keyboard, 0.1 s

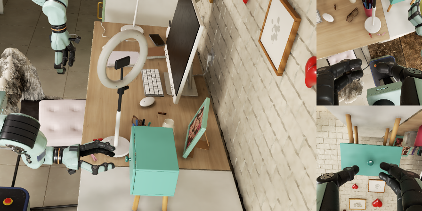R -45 1155 1230, 100 1 7, -7 0 100, 55, tips 0 -39 176, 15 38 178, -15 38 178. L -271 977 1564, 14 99 0, -14 2 -99, 32, tips 0 28 159, 15 -27 160, -15 -26 160. Camera 2082, 7 58 81, 99 -13 0

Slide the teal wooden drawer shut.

R> a7 r2 s2
